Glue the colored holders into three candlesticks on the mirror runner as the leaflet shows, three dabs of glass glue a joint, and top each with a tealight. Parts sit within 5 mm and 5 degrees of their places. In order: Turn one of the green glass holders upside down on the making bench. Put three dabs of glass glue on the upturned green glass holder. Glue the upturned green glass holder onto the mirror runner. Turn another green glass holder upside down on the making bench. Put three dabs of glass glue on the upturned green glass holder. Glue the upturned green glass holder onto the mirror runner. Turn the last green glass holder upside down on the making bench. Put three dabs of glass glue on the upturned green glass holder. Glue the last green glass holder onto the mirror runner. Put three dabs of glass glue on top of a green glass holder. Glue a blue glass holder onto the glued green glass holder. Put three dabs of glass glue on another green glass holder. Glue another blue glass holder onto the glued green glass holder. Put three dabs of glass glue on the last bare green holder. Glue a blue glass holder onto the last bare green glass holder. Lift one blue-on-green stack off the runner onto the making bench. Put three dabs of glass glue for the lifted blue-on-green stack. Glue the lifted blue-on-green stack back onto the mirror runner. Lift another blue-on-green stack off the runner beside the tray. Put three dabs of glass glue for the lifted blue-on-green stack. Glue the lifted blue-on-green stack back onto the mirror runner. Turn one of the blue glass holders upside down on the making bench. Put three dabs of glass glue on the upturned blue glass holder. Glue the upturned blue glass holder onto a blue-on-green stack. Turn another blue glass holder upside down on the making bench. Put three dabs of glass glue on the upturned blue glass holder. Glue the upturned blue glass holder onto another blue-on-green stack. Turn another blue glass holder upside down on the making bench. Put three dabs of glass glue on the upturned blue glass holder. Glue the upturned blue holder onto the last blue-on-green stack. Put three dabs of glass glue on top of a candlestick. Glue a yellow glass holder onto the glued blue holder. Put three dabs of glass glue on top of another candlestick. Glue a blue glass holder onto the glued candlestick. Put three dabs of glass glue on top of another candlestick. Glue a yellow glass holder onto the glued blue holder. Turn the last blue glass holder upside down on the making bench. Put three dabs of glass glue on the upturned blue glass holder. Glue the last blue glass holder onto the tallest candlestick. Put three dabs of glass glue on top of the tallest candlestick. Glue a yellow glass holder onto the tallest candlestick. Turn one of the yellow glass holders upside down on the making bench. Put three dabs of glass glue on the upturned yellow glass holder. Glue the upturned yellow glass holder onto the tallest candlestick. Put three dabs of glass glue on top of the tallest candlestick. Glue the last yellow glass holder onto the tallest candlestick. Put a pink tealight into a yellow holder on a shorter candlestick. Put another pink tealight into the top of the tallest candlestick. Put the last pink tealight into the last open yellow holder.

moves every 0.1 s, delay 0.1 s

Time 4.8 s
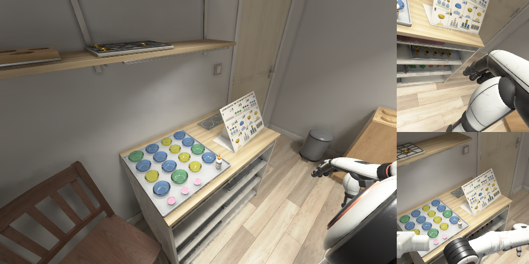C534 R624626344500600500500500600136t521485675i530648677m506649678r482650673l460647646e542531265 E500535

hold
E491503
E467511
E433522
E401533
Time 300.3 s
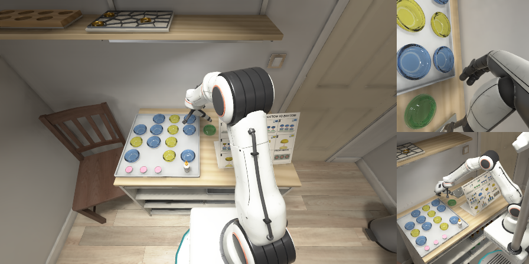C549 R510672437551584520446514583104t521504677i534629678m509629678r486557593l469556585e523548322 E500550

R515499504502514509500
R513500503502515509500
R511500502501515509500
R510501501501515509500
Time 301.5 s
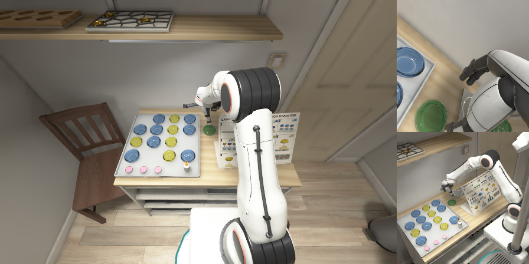C549 R520676438519598500511498599104t521504677i534629678m509629678r486557593l469556585e527549324 E500550

R502503493502517506500
R502503493502516505500
R502502492501516504500
R501502491501517504500
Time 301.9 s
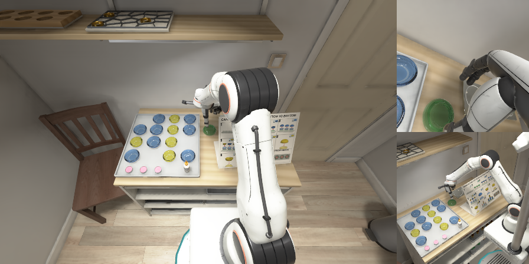C549 R520677435509600499537497593104t521504677i534629678m509629678r486557593l469556585e526549324 E500550

R500503491502516504500
R501506492502514504500
R501509494501511503500
R501514495500507502500
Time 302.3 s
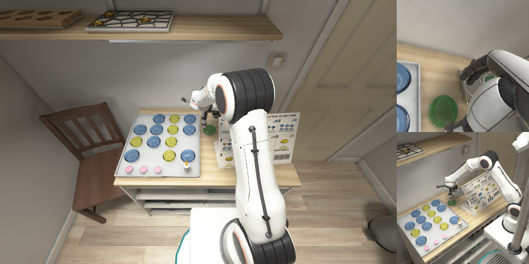C549 R520679432502600501558498581104t521504677i534629678m509629678r486557593l469556585e524550325 E500550

R501517496500504501500
R501517498
R501516499
R501511500
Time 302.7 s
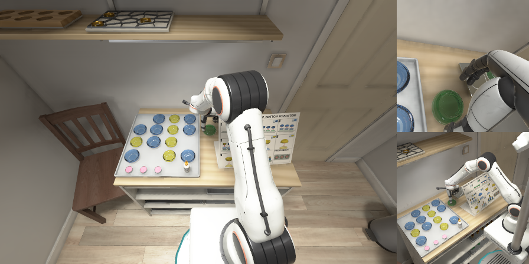C549 R520686430500600501564499577104t521504677i534629678m509629678r486557593l469556585e523553328 E500550

R501506499
hold
hold
hold
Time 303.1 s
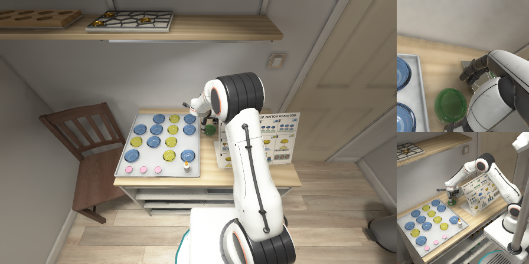C549 R520690430501600501564499577104t521504677i534629678m509629678r486557593l469556585e522555329 E500550

R501502498
R501506498
R501509497
R501510497
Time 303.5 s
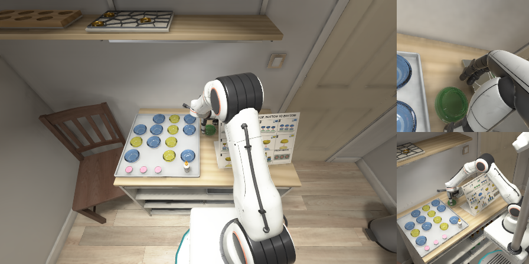C549 R520692430501600501564499577104t521504677i534629678m509629678r486557593l469556585e522555330 E500550

R501510498
R501509499
R500508499
R500506499
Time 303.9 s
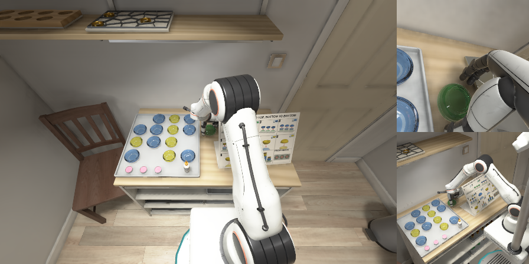C549 R520696430501600501564499577104t521504677i534629678m509629678r486557593l469556585e522557332 E500550

R501504499
hold
R501500499
hold
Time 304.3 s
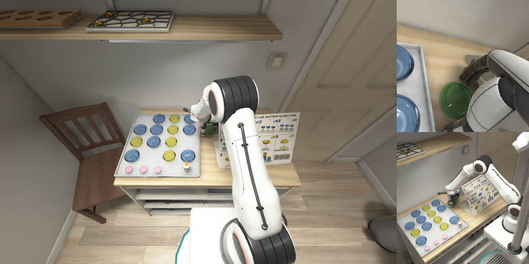C549 R520698430501600501564499577104t521504677i534629678m509629678r486557593l469556585e521559333 E500550

hold
Rt500505500i500496500m499495500
hold
Rt500505500i500496500m500495500
Rt500505500i500496500m500495500
Ri500496500m500495500
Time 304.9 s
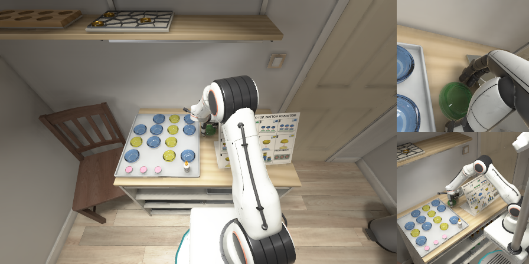C549 R520698430501600501564499577094t522509677i534625678m509623678r486557593l469556585e521559333 E500550

Rt500504500i500496500m500495500
Rt500504500i500496500m500495500
Rt500504500i500496500m501500500
Rt500504500i500495500m500501500
Rt500501500i499500500m500499500
Rt500506500i499498500m500496500r500501498l501500498
Rt500511500i499495500m500494500r500500496l501501496
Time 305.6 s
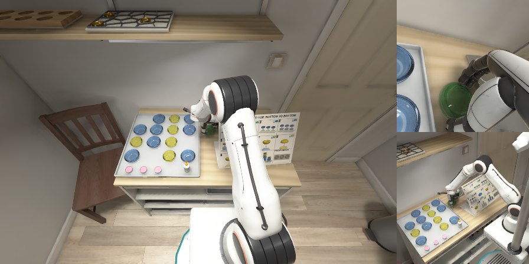C549 R520698430501600501564499577083t522514677i534619678m509618678r486557593l470556585e521559333 E500550

Rt500513499i500494499m500494499r500500496
Ri500493499m500493499r500500496l501501496
Rt500513499r500500496l501501497
Rm500493499r500501496l500501497
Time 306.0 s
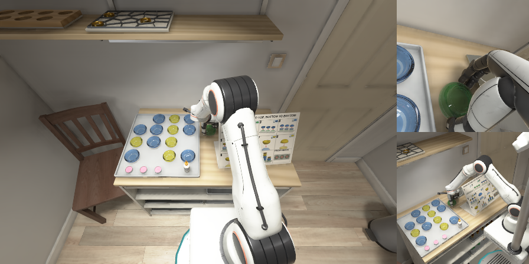C549 R520698430501600501564499577080t522516677i534618678m509617678r486557588l470557580e521559333 E500550

Rr500501496l500500497
Rr500501496l500501497
hold
Rt501513499r500501497l500501497
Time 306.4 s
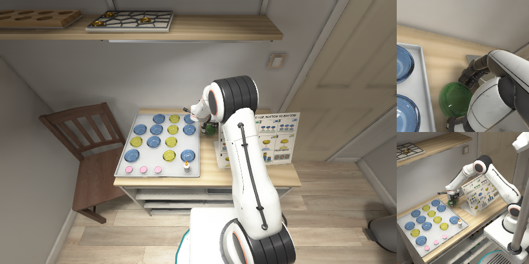C549 R520698430501600501564499577080t521516677i534618678m509617678r486558583l470558576e521559333 E500550

R500498499
R500496500r499502498l500501498
R500492500
R501488500
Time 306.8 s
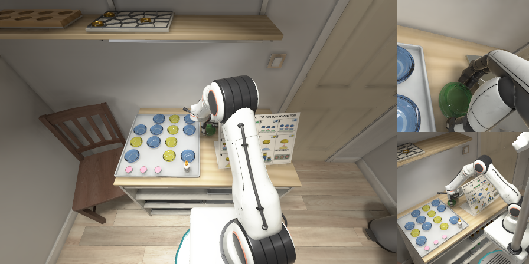C549 R520698430501600501564499577080t522516677i534618678m509617678r486559580l469559573e521559333 E500550

R501485500r500502499l500500499
R505483502
R511484505
R519485510500499500500
